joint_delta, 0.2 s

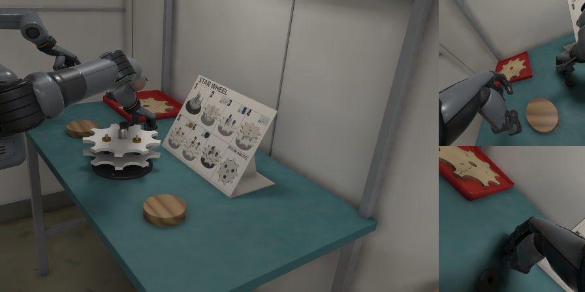R joints 102 10 -112 51 -93 48 -109, 647 126 881, 0 -1 -100, 100 1 0, 25, tips 17 26 123, 25 67 125, 6 67 124, -13 40 65. L joints 106 124 -102 124 -93 55 -138, 465 341 1068, 4 -13 -99, -97 -25 -1, 21, tips 17 -21 107, 26 -72 109, 6 -44 75, -13 -41 66. Torso joints 635. Base. Camera -216 -1130 1539, 65 64 -41, 72 -68 9

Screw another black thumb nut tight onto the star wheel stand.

R502501500502500501501485t502524492i499485496m500488495r500500497 L500500500500500500500501t500501500i500499500m500500500r500500499 B500500500
